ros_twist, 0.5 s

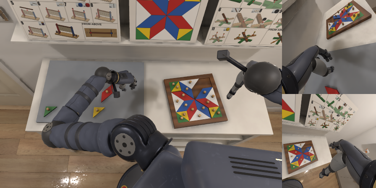R 433 86 465, 0 0 -100, 100 0 0, 96, tips 15 -12 123, 21 106 124, 4 106 125, -13 107 122, -28 104 102. L 314 484 79, 1 0 -100, -92 40 -1, 22, tips 15 -28 124, 24 -65 125, 7 -66 125, -10 -40 66, -21 -39 59. Base. Camera -24 141 1057, 33 25 -91, 65 -76 3

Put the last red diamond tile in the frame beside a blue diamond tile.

right_twist: {linear: {x: 0.000, y: 0.000, z: 0.000}, angular: {x: 0.00, y: 0.00, z: 0.00}}
right_gripper: {position: 0.096}
right_thumb: {thumb_x: 0.000, thumb_y: 0.000, thumb_z: 0.000}
right_index: {index_x: 0.000, index_y: 0.000, index_z: 0.000}
right_middle: {middle_x: 0.000, middle_y: 0.000, middle_z: 0.000}
right_ring: {ring_x: 0.000, ring_y: 0.000, ring_z: 0.000}
right_little: {little_x: 0.000, little_y: 0.000, little_z: 0.000}
left_twist: {linear: {x: -0.125, y: 0.141, z: -0.013}, angular: {x: 0.00, y: 0.00, z: 0.24}}
left_gripper: {position: 0.022}
left_thumb: {thumb_x: 0.000, thumb_y: 0.000, thumb_z: 0.000}
left_index: {index_x: 0.000, index_y: 0.000, index_z: 0.000}
left_middle: {middle_x: 0.000, middle_y: 0.000, middle_z: 0.000}
left_ring: {ring_x: 0.000, ring_y: 0.000, ring_z: 0.000}
left_little: {little_x: 0.000, little_y: 0.000, little_z: 0.000}
cmd_vel: {linear: {x: 0.000, y: 0.000}, angular: {z: 0.000}}
